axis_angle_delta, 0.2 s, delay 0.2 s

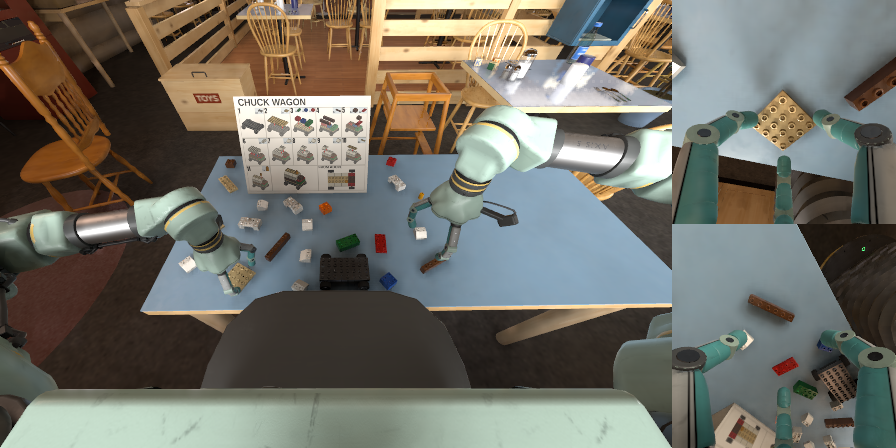R 400 -230 860, 0 0 -100, -41 91 0, 93, tips 0 -54 146, 47 27 146, -48 27 147. L 354 257 751, 0 0 -100, 73 -69 0, 69, tips 0 46 147, 36 -21 147, -36 -20 147. Base. Head 0 52. Camera 100 0 1280, 62 0 -79, 0 -100 0

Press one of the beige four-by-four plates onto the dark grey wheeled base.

right position: 0.0 0.0 0.0; thumb: 0.0 0.0 0.1; index: 0.0 0.0 0.0; middle: 0.0 0.0 0.0
left position: 0.0 0.0 0.0; gripper: 6.4; thumb: 0.0 -0.6 0.0; index: -0.2 0.0 0.0; middle: 0.1 0.1 0.0
base: 0.0 0.0 0.0
head: 0.1 0.0
